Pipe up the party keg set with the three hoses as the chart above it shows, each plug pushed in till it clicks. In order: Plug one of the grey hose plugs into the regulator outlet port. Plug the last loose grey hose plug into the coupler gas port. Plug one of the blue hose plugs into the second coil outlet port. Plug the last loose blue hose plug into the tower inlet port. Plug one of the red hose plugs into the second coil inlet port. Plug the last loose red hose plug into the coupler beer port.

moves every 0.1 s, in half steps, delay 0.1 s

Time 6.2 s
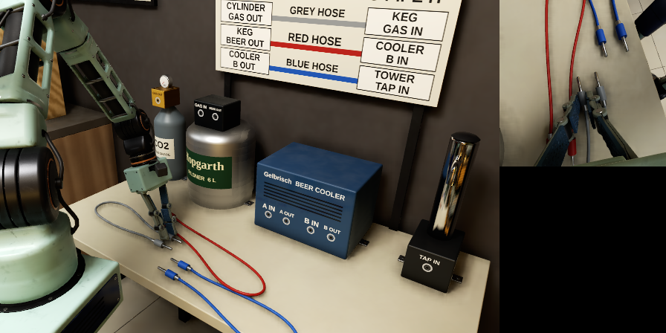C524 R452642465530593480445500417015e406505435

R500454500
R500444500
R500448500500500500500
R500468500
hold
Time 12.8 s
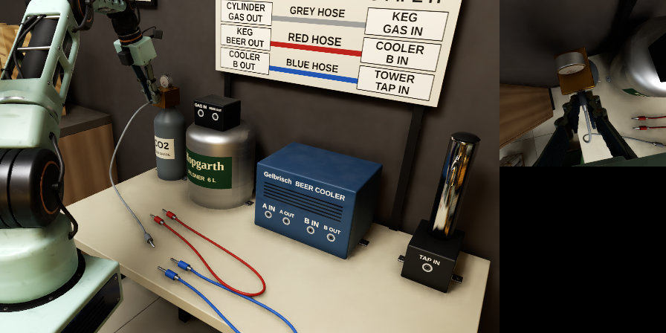C524 R429577548520593530583501444015e417509440

hold
R497498495500500500517
hold
hold
R500500500
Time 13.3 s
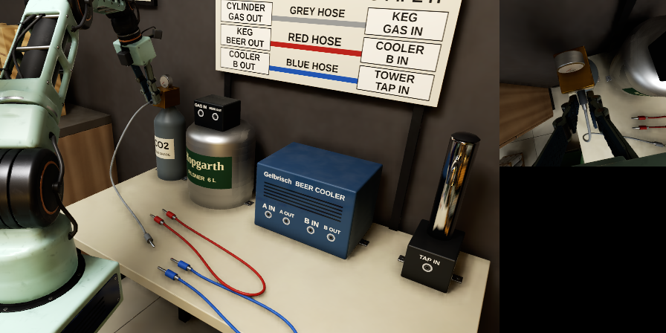C524 R429576547520593530583501444024e416508439

R499496498
R493474490
R487456477500506500500
R490460454500524500500
R497480435497542499500
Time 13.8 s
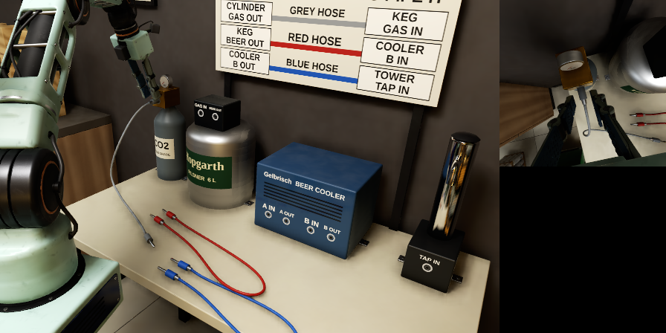C524 R427571545520593530582501443032e416505437

R505502429499554498500
R512522429500560500500
R515532429498560501500
R515532427498562501500
R514532428499562498500
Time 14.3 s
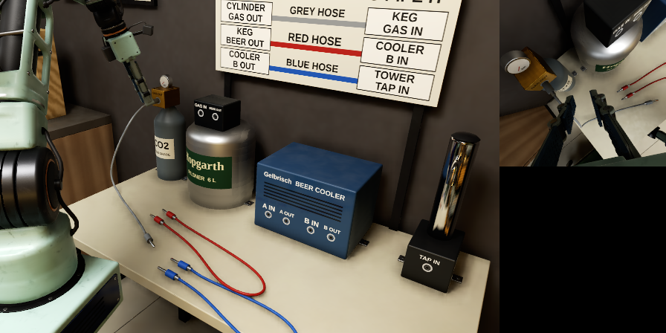C524 R429573526531593517546501411032e409497428

R513530426499562498500
R514530428498562501500
R515528429498562501503
R514530428498560501500
R510532426498560501497
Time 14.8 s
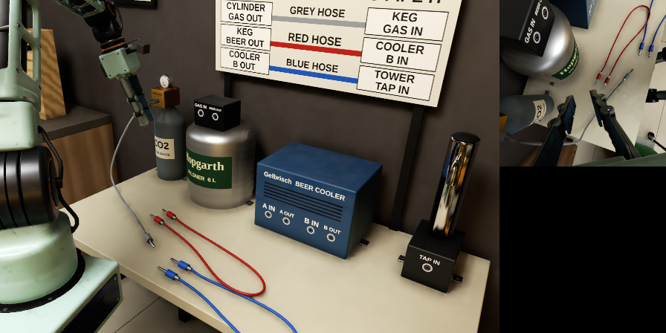C524 R433581507535593497489501401034e405494424

R511530427499560498500
R510530430499562498500
R510530430498560501500
R512536429498560501500
R512554439500552500500
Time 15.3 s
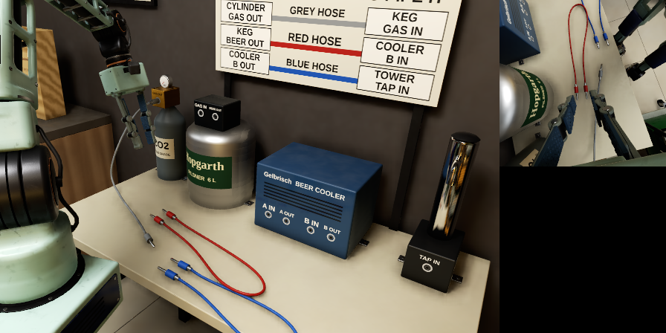C524 R436590487528593478436501423031e404492421

R508576451500542500500
R506574469498526501500
R502556489498510501500
R501532497500502500500
hold
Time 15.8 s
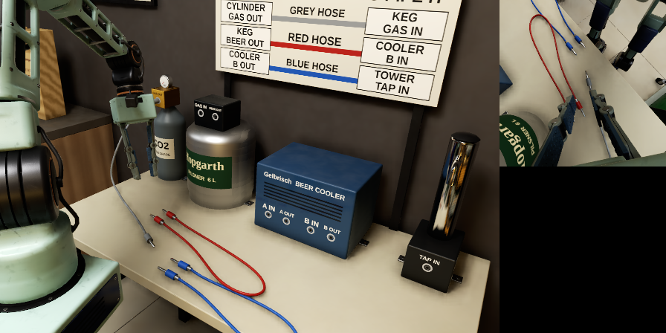C524 R438606476519593470415500447031e405495424

R500500500
hold
R501502497
R501514487
R504530473
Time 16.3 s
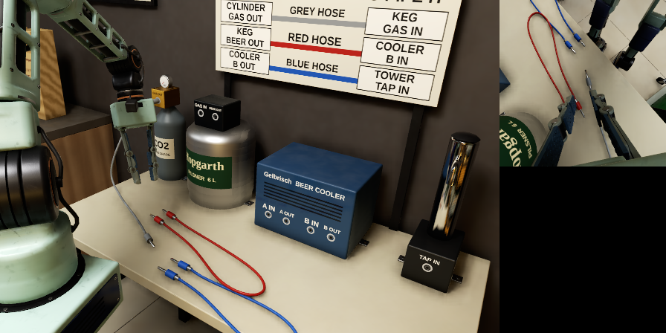C524 R438608476519593470415500447031e404495425

R505548461
R507560457
R505568465
R504570473
R503560486
